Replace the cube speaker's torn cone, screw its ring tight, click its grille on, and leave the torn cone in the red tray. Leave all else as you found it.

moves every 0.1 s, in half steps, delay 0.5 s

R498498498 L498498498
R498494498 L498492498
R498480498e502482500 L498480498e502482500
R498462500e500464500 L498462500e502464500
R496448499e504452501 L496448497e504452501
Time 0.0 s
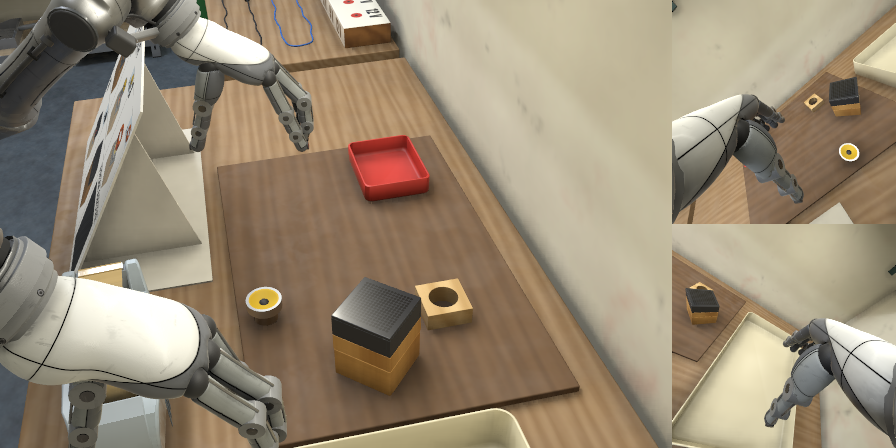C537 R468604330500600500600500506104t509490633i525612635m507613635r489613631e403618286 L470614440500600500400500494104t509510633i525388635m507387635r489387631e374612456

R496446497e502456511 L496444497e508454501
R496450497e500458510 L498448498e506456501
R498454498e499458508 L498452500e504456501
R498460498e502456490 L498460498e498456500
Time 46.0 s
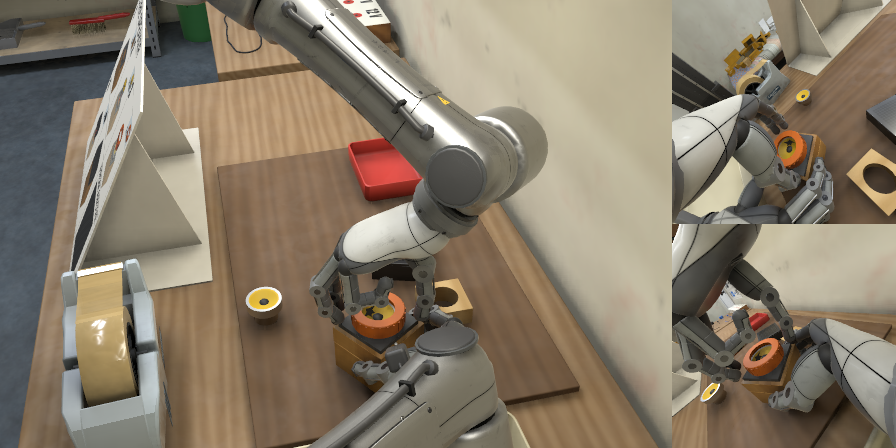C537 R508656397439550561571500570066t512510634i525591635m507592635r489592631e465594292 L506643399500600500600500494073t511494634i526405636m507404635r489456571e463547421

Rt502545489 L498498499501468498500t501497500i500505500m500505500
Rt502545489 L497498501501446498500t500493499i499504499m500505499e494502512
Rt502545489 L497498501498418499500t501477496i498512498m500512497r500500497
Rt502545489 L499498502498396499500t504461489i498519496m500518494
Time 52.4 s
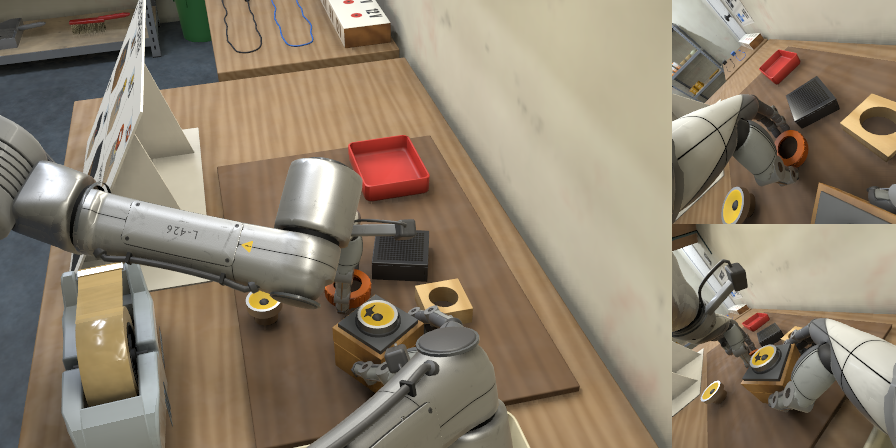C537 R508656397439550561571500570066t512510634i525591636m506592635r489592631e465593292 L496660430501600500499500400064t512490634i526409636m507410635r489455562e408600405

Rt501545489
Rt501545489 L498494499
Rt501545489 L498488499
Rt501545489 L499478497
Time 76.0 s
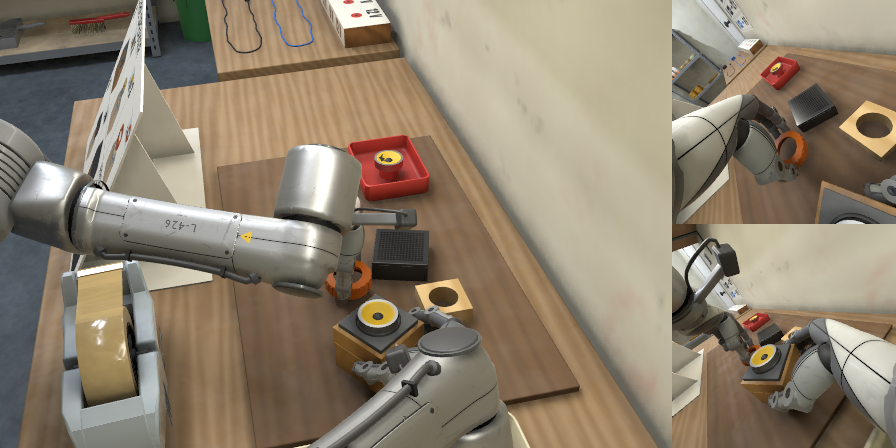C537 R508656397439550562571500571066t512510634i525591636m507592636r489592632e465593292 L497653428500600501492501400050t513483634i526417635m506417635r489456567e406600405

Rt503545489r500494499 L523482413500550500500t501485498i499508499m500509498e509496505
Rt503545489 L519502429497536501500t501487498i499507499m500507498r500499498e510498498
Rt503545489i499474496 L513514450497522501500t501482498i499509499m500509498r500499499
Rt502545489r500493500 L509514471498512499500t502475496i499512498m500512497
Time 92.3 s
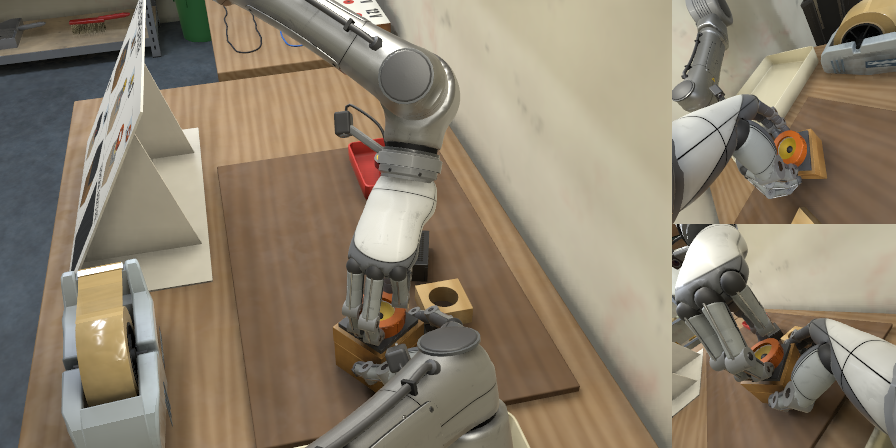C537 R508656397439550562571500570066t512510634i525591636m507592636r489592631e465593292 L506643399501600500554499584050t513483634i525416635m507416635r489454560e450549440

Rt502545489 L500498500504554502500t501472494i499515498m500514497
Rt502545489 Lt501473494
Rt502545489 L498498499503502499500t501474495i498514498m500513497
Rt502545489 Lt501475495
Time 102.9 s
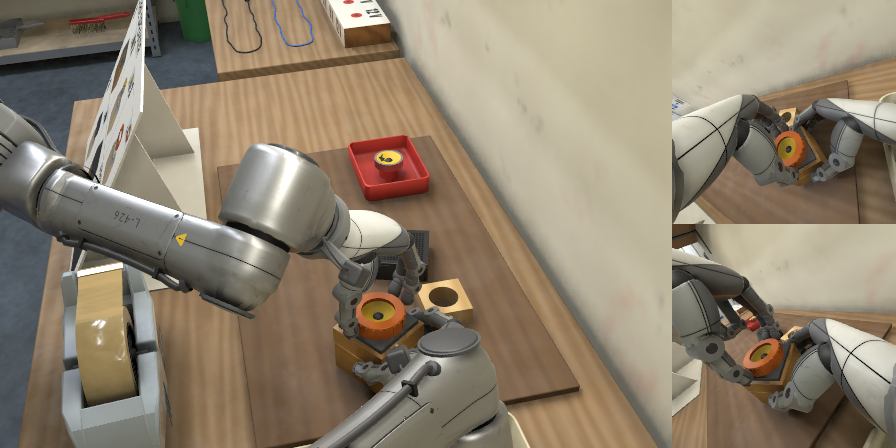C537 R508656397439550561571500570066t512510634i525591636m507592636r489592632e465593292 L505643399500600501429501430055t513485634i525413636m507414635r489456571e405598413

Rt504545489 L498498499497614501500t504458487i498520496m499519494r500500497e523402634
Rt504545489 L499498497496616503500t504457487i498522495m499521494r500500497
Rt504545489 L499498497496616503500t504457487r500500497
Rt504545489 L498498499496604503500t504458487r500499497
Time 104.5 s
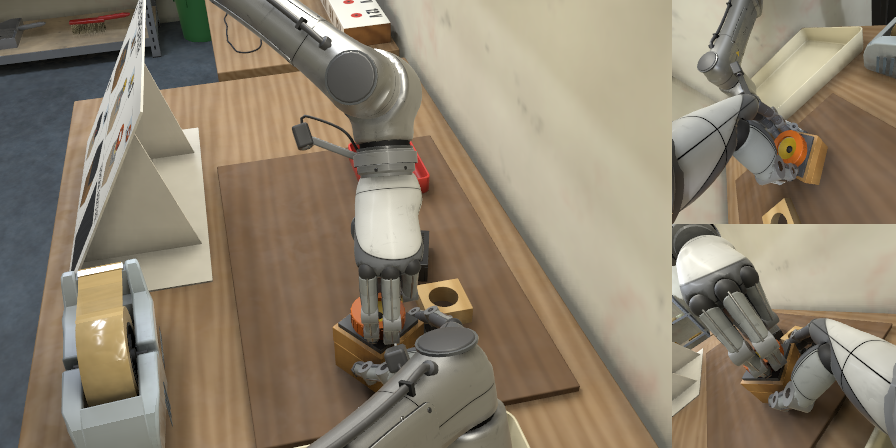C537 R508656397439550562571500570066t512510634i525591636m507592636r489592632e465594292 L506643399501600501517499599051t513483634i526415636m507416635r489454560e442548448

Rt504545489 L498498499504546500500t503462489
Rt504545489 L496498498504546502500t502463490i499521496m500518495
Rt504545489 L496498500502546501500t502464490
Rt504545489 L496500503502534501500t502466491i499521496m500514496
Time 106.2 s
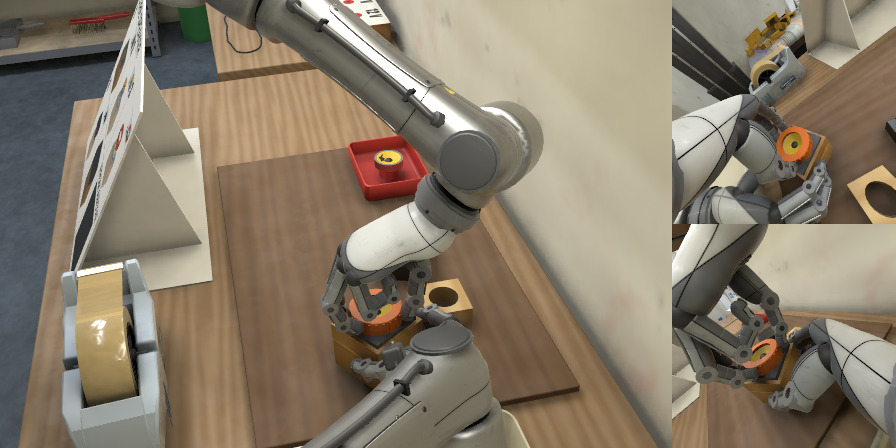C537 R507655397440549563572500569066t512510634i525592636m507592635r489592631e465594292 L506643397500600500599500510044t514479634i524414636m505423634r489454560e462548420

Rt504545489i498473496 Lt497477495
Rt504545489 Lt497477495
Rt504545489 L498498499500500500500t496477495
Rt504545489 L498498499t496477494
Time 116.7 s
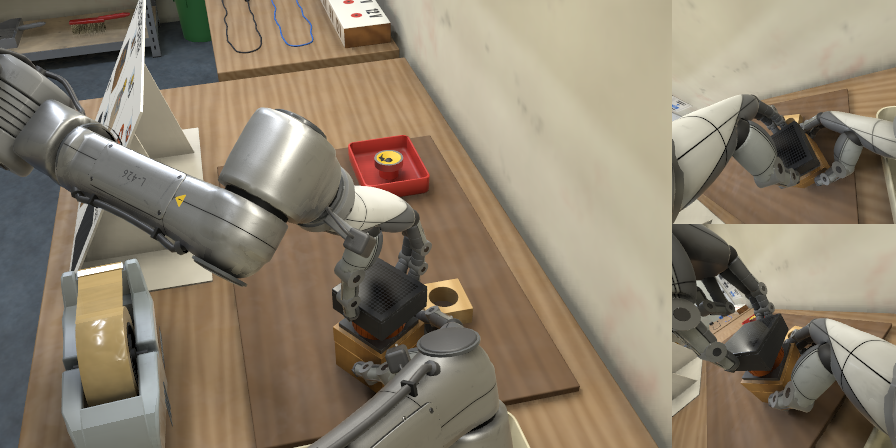C537 R508656397439550562571500570066t512510634i525592635m507592636r489593631e465593292 L507636399499600499430499429066t512491634i526410635m507409635r489453560e411592423

Rt503542490 L496500498502498496500t502465494
Rt503542490 L492506498503496490500t502465494
Rt503542490 L488514498500496487500t502465494
Rt503542490 L489518499500498487500t502465494
Rt503542490 L492518498500500491500t502465494
Rt503542490 L496514498t502465494
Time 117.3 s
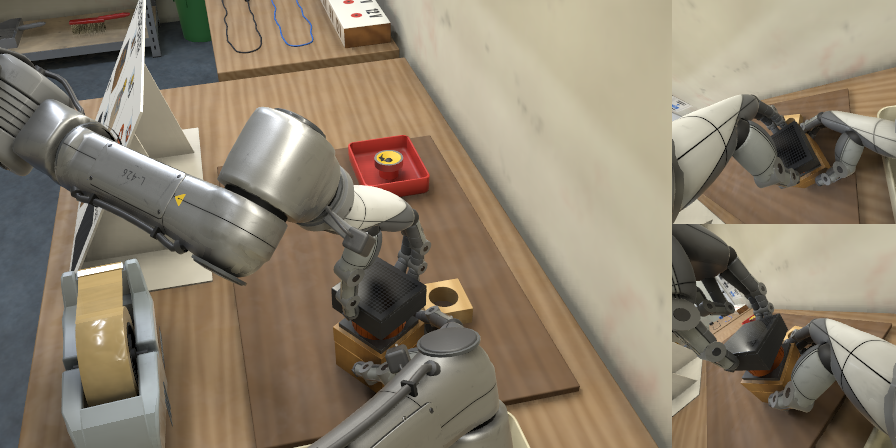C537 R508656397439550561571500570066t512510634i525591635m507592636r489593631e465593292 L506636399500600500430500428066t512491634i526410635m507409635r489453560e410592423

Rt503542490 L501510498t502465494
Rt503542490 L504502497t502465494
Rt503542490 L505498498t502465494
Rt503542490 L505498498t502465494
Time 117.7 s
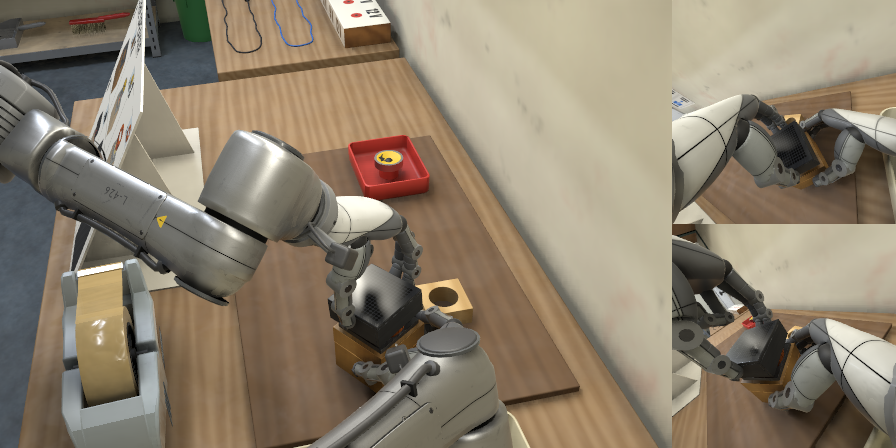C537 R508656397439550562571500570066t512510634i525592635m507592636r489593631e465593292 L505639399508600500432506427066t512491634i526410635m507409635r489453560e405594423

Rt503542490 L505500498501500503500t502465494
Rt503542490 L505502498501500507500t502464494i498518498
Rt503542490 L504504500500500509500t502464494
Rt503542490 L503504499500498509500t502464494
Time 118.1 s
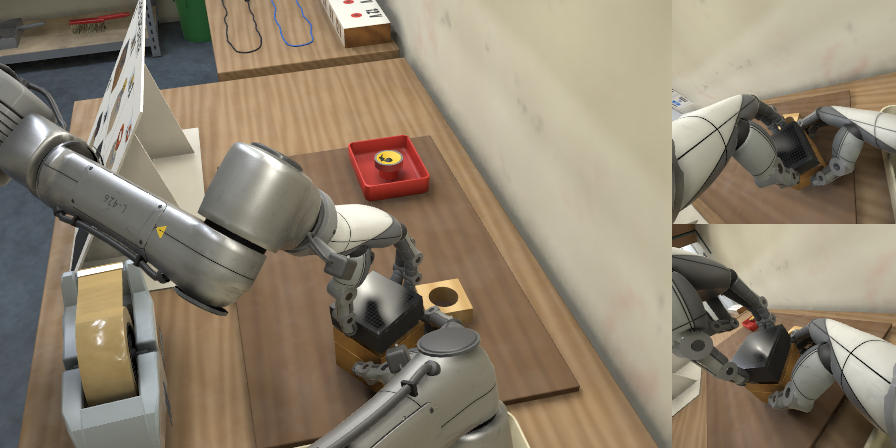C537 R508656397439550561571500570066t512510634i525592635m507592636r489593631e465593292 L506641399509600500432506427066t512491634i526410635m507409635r489453560e406594422

Rt503542490 L500504500501498507500t502464494
Rt503542490 L498504499t502464494
Rt503542490 L496506498t502464494
Rt503542490 L496506498t502464494
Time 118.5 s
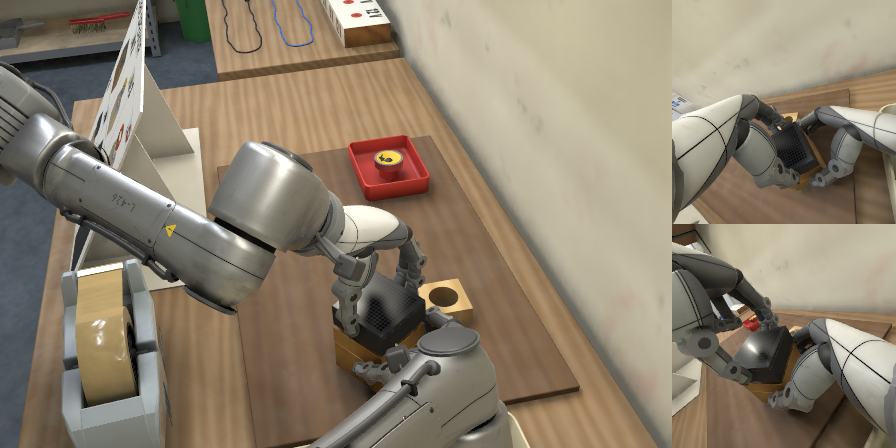C537 R508656397439550561571500570066t512510634i525592635m507592636r489593631e465593292 L506642399504600500431503427066t512492634i526410635m507410635r489453560e408594421

Rt503542490 L498508499t502464494
Rt503542490m499486497 L498508499t502464494
Rt503542490 Lt502464494
Rt503542490i498474496 Lt502463494
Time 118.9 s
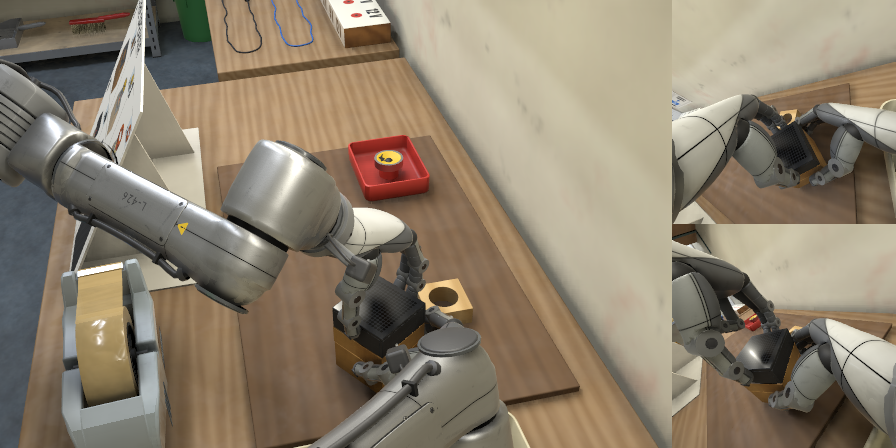C537 R508656397439550561571500570066t512510634i525592635m507592636r489593631e465593292 L506643399501600500432501427065t512492634i526410635m507410635r489453560e409594421

Rt504542490 L498508499t502462494
Rt504543490 Lt502462494
Rt504543490i498474496 Lt502462494
Rt504543490 L498498499500500500500t502462494
Rt504543490 Lt502462494
Rt504543490 Lt502462494i498519498
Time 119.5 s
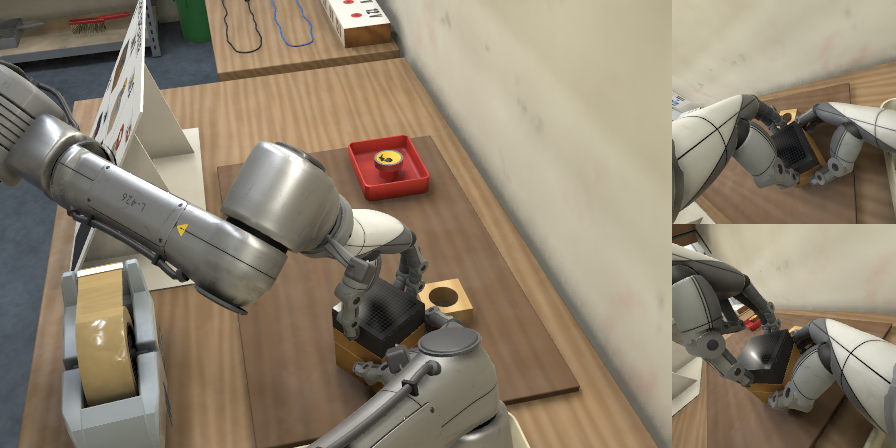C537 R508656397439550561571500571066t512510634i525592635m507592635r489593632e466593292 L506643399501600500432501427065t512492634i526410635m507410635r489453560e409594421

Rt504543490 Lt502462494
Rt504543490 L498498499500500500500t502462494
Rt504543490 Lt502462494
Rt504543490 Lt502462494
Rt504543490 Lt502462494
Rt504543490 Lt502462493
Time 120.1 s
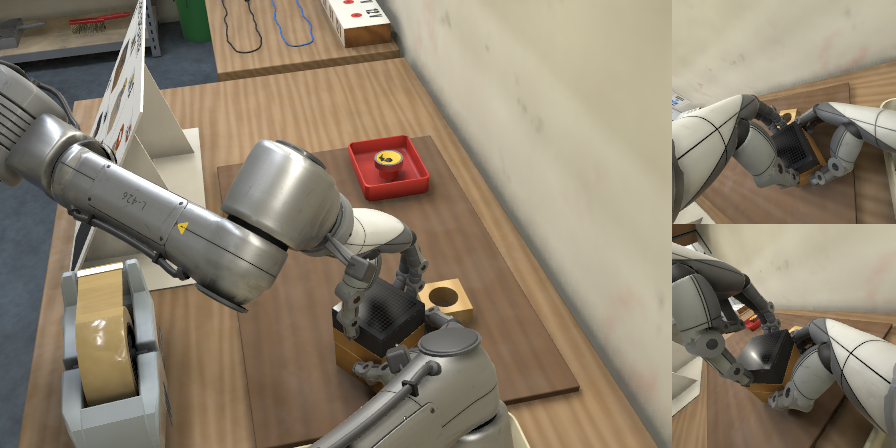C537 R508656397439550561571500571066t512510634i525592635m507592635r489593632e465593292 L506643399501600500432500427065t512492634i526410635m507410635r489453560e409594421

R496498498t501525497i499485499m500492499r500496500 L498500499t501479498i499510499m500510498
R496494498t500502500i500499500m500499500r500499500 L498506499t500498500i500501500m500501500
R496490498t500499500i500501500m500501500r500501500 L498508499503500499500t500501500i500499500m500499500
hold
Rt500500499i500501500r500501500 Lt500499500i500499500m500499500
Rt500500499m500501500r500501500 L497496496t500499500i500499500m500499500
Rt499496500i500504500m500504500r500505500 L499488497t500503500i500495500m500495500
Rt499492500i500507500m500509500r500508500 L499478497t499506500i500492500m500491500r500502504
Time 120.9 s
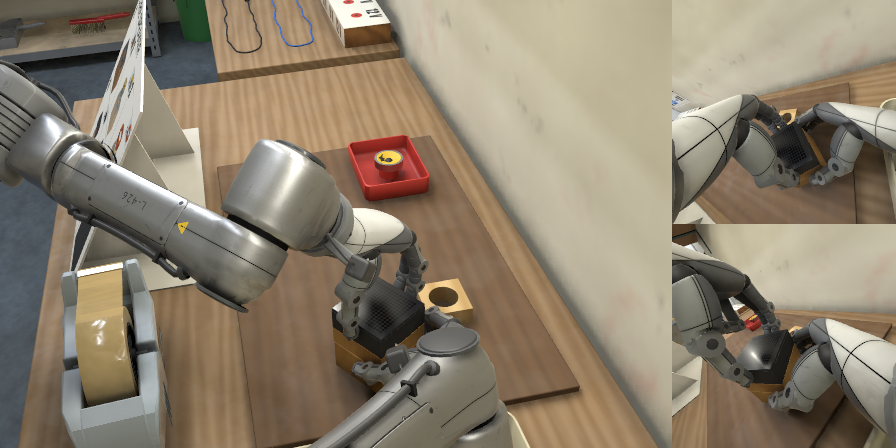C537 R508656397439550561571500570069t512509634i525593635m507593635r489594632e465594292 L506643399501600500432500427068t511494634i526410635m507409635r489453560e409594421

Rt499492500i500509500m500510500r500510500 L498466499t499507500i500490500m500490500r500503507
Rt499493500i500509500m500510500r500510500 L495456502t499507500i500490500m500490500r500503507
R498496499t499493500i500508500m500509500r500510500 L488444510r500501506
R498490499t499493501i500508500m500507500 L471432525e487488534
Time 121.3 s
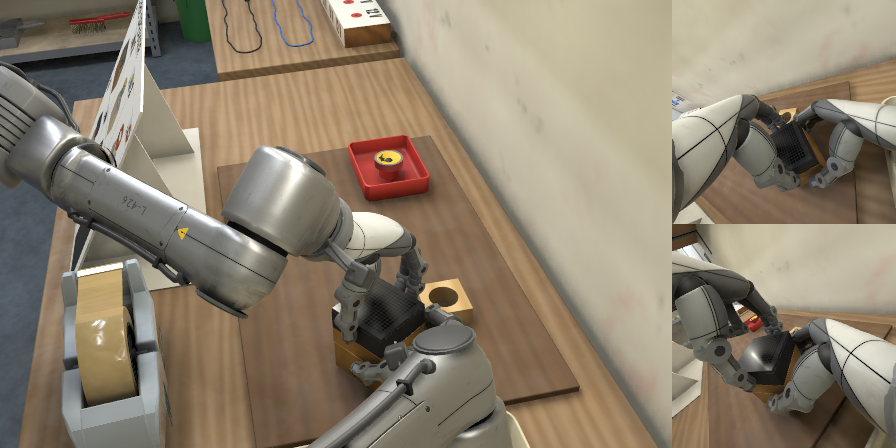C537 R507655397439550561571500570071t512507633i525595635m506595635r489595632e465594291 L506644399501600501432501427071t511495634i526408635m507407635r489453560e409594420

R498482499 L454434541r500500502e471486546
R496472498 L444448552r500500501e459488548
R496460498i500499500 L446468546499500502500e456490540
R499444497i500499500m500499499 L462482534
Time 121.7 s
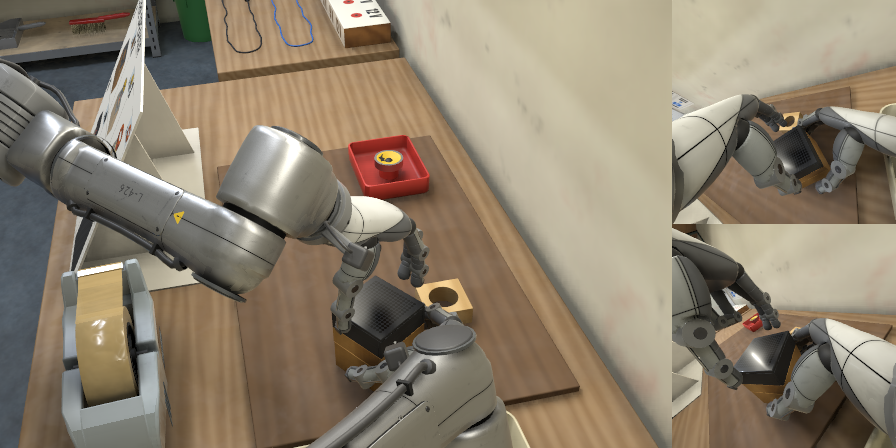C537 R507655397439550561571500570093t510497633i525606635m507607636r489608632e465594291 L506636399501600501432501427092t510504634i526395636m507395635r489456568e409593422

R501428498m500498500r500499500e520496458 L479490518
R499412497e541486443 L490496506
R497406496e540484449
R497414496
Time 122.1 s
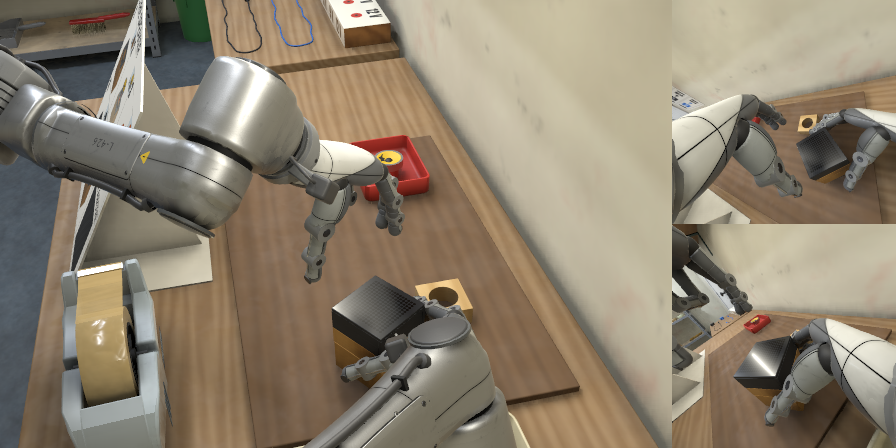C537 R507651397439550561571500570104t509492633i525611635m507613636r489613632e464595288 L497625408501600500431501427095t510505634i526393635m507393635r489456571e400591431

R496432498
R497452501
R498474499
R498488499
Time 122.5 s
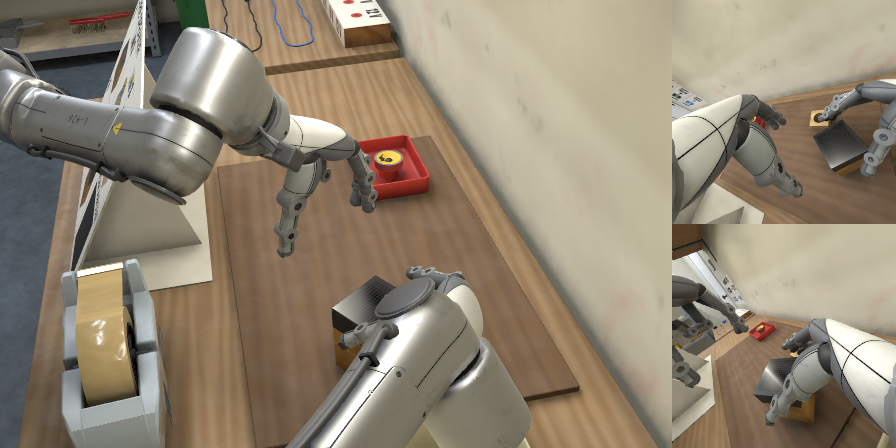C537 R508635397439551561571500570101t509492633i525606637m507611635r489612632e469593277 L493623412501600500431500427095t510505634i526393635m507393635r489456571e398591434

hold
hold
hold
hold
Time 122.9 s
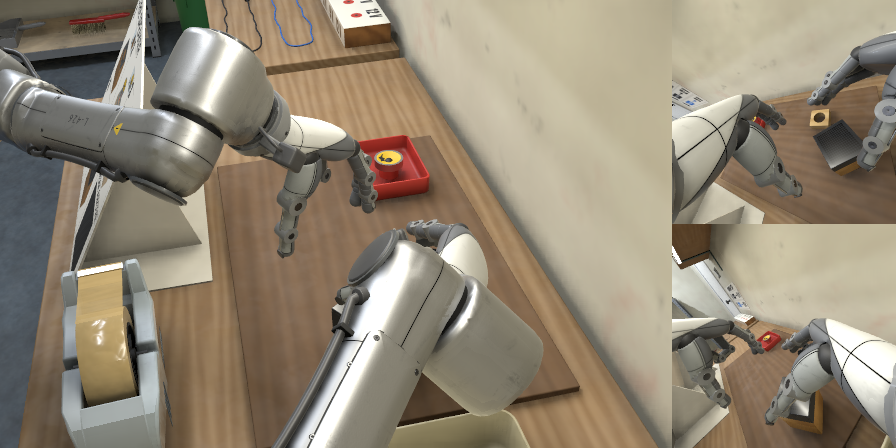C537 R507623397439550561571500570100t509492633i525606637m507611636r489612632e470593275 L493623412501600500432501427095t510505634i526393635m507393635r489456571e398591433

hold
hold
hold
hold
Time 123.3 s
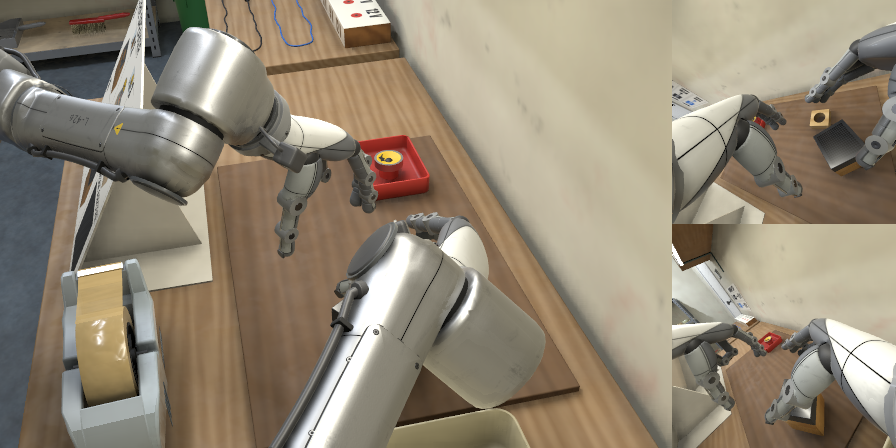C537 R508622397439550561571500570100t509492633i525606637m507611636r489612632e470593275 L493623412501600500432501427095t510505634i526393635m507393635r489456571e398591434

hold
hold
hold
hold
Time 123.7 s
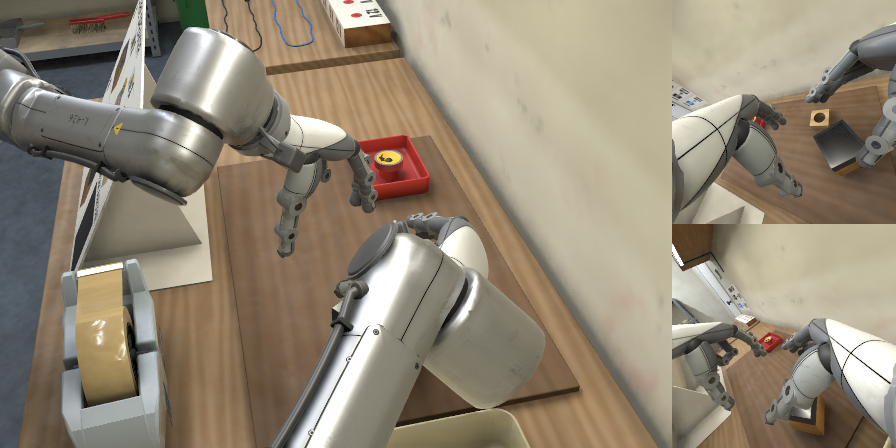C537 R508622397439550561571500570100t509492633i525606637m507611636r489612632e470593275 L493623412501600500432501427095t510505634i526393635m507393635r489456571e398591434

hold
hold
hold
hold
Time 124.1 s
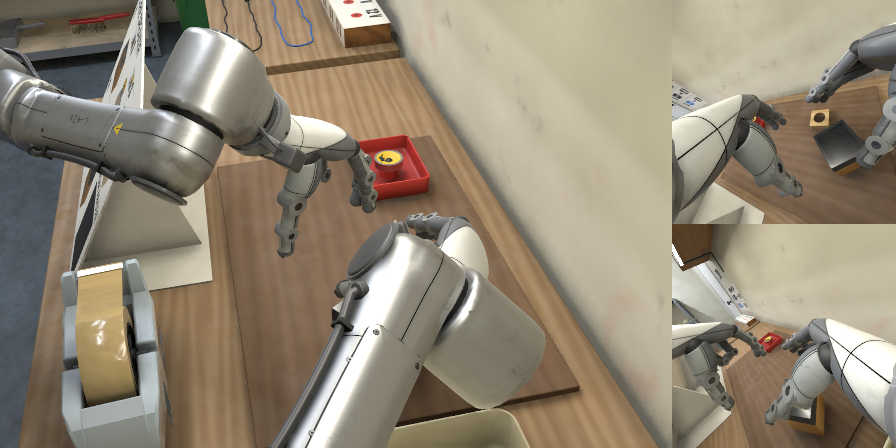C537 R508622397439550561571500570100t509492633i525606637m507611636r489612632e470593275 L493623412501600500432501427095t510505634i526393635m507393635r489456571e398591434

done
